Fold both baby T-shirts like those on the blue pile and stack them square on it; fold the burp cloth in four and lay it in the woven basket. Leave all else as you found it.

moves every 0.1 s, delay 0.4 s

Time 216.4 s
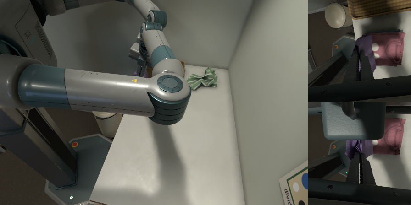C548 R477643420475595517589529466004e502578323 L481645443473596505594528481005e454571511

R483495503 L483496502
R480499504 L481500502
R479502504 L481502503
R481503504 L483504503e495501506
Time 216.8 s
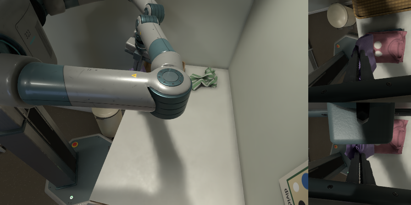C548 R473637421476595517589529466004e503575325 L478639443473596506594528481005e453568513

R485504503 L486505503
R490506501 L490507502
R493508500 L493509500
R495508499 L495509500
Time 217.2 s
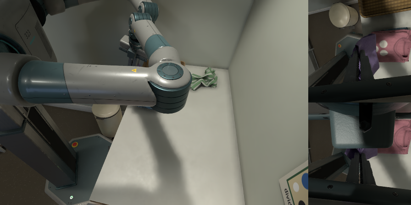C548 R467637422476595517589529466004e503574328 L472638444473596506594528481005e450568516

R496506499 L496507500
R498503499
L498501499
hold
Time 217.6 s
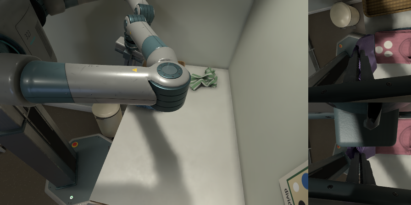C548 R462639423475595517589529466004e503576330 L468641445473596506594528481005e449569517

hold
hold
hold
hold
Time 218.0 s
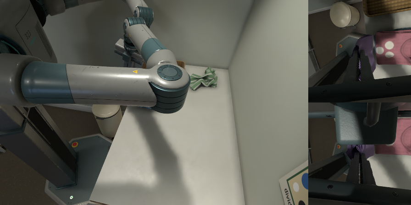C548 R462641423475595517589529466004e503577330 L467643446473596505594528481005e448570518

hold
hold
hold
hold
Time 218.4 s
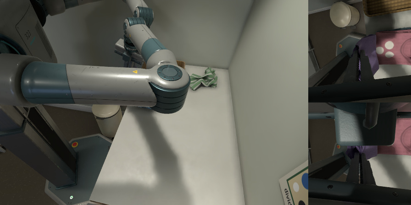C548 R462641423475595517589529466004e503577330 L467643445473596506594528481005e449570518

R499504499 L500504500
R500509499 L500508500
R501515499 L501514500
R501518498 L502516500
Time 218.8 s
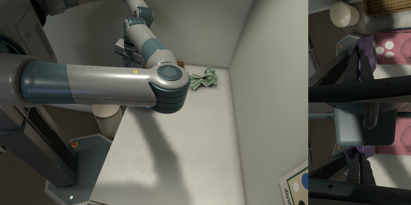C548 R462641423475595517589529466004e503577330 L467643445473596506594528481005e449570518

R502517498 L503515500
R503513498 L504512499
R509508498 L508509497
R515504497 L514506496
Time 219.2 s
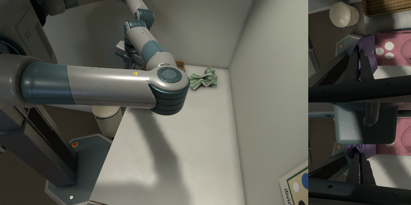C548 R462644423475595517589529466004e502579330 L467646446473596506594528481005e449572518

R520502495 L519504495
R522501495 L521503494
R521502495 L520502494
R519503496 L518502494
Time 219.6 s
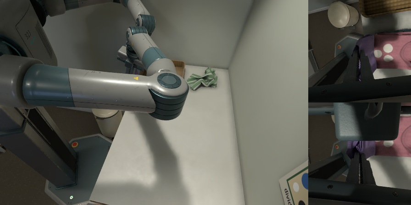C548 R464649423475595517589529466004e502582329 L469651446472596506594528481005e449575517

R518504496500500500500 L516502495
R518504495 L515503496501500500500
R515503495501500501500 L513502497e509499487
R511502496 L510502497
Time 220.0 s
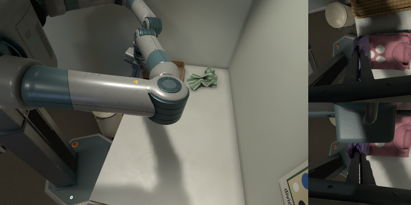C548 R472650421475595517589530466004e502583326 L477653444472596505594528481005e452576513

R505501497 L506500498500499500500
hold
hold
R499499500 L498499500500500500500
